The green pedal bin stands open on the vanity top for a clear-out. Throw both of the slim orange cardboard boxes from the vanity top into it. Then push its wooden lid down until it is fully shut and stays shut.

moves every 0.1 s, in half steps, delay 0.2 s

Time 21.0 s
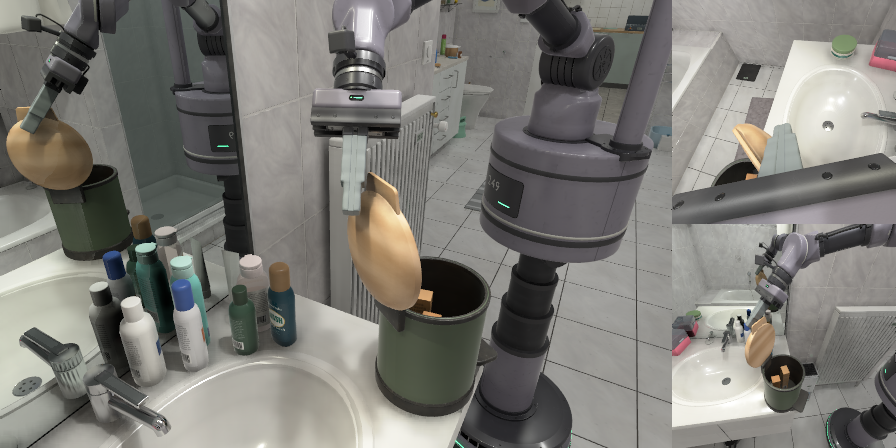C529 R506562372493576436400499509000e572494462

R561500527501498498500
R563508528
R561514527
R558524525
R554530523
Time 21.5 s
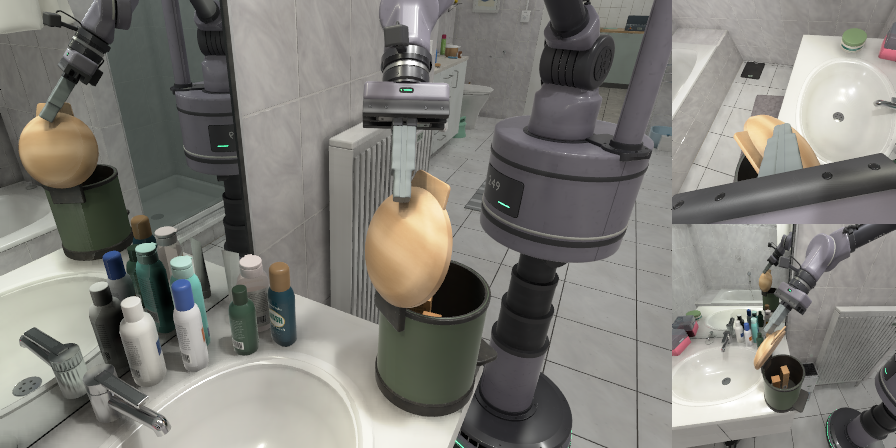C529 R523562380493576435400499510000e583477468

R550538522
R545546519
R540552516
R534556514
R527556513
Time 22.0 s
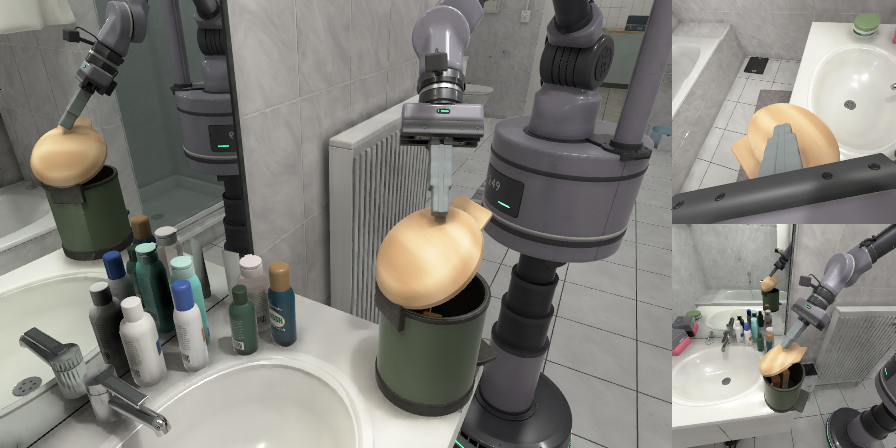C529 R536571386494576435400500509000e589471471

R522556510
R516552508
R509542504
R505524503
hold
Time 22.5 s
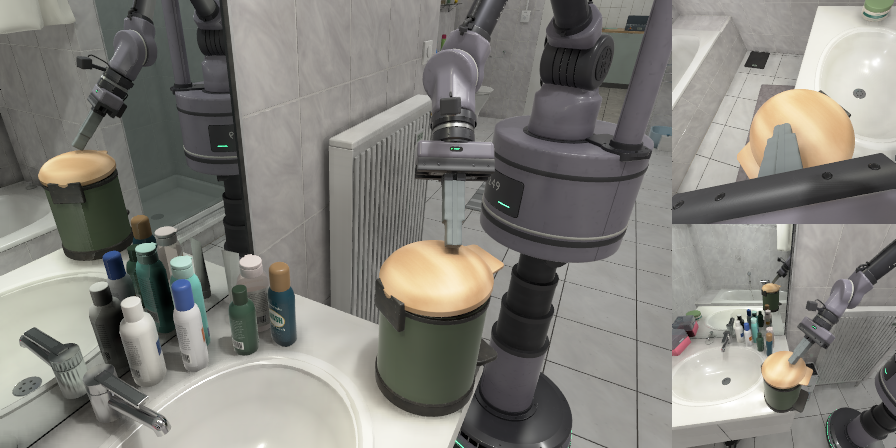C529 R543586389494576436400500509000e587474468

hold
hold
R500480500500500500514
R501456503500500500540
R503434514500500500540
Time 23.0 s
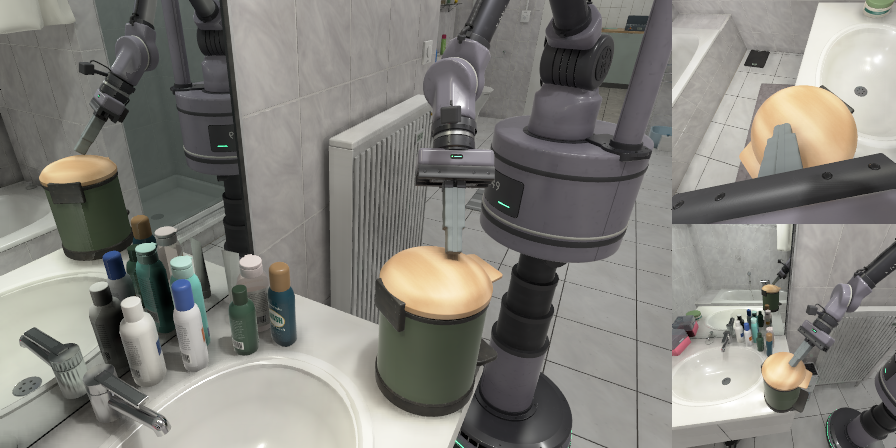C529 R543587389494576436400500509000e586475467

R503420525500500500540
R503416533500500500540
R502420534501500498540
R502434527501500498540
R501452520501500498540
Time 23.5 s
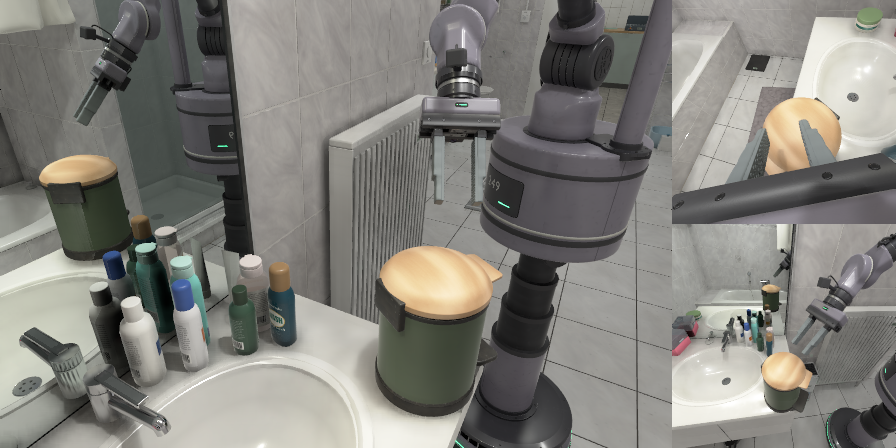C529 R544567395493576435400499510052e595466476

R500474512501498498528
hold
R500500500500500500500
hold
hold
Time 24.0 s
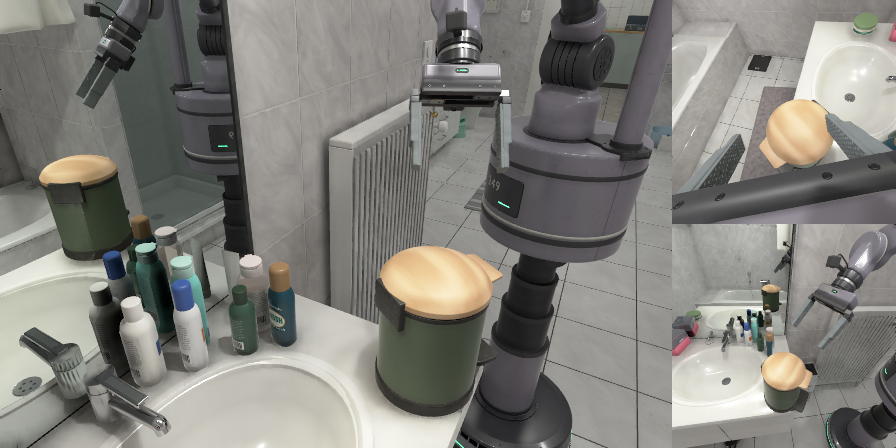C529 R544559399494576436400500509110e600461482

hold
hold
hold
hold
hold
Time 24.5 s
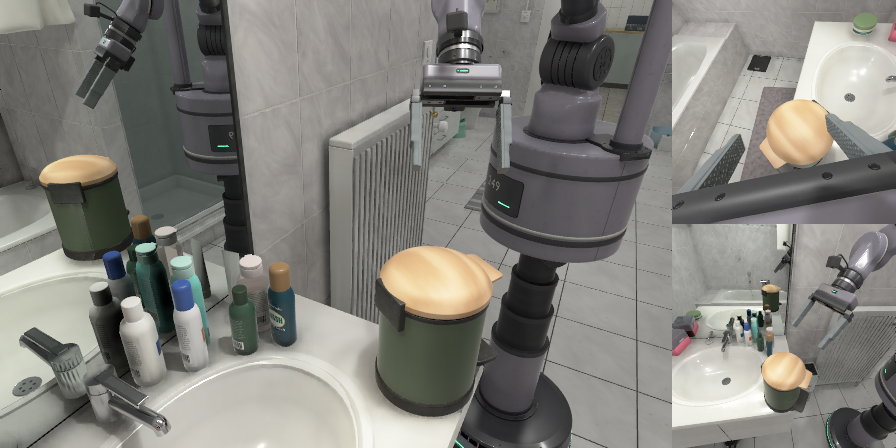C529 R544559399494576436400500509110e600461482

hold
hold
hold
hold
hold
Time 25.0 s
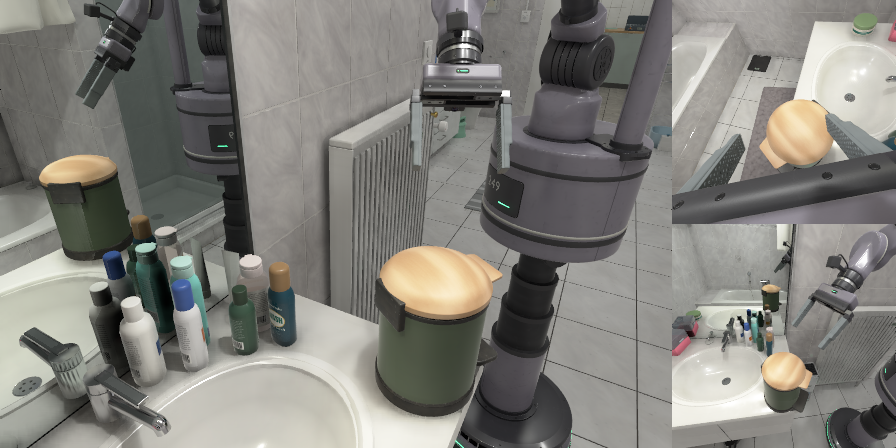C529 R544559399494576436400500509110e600461482

done
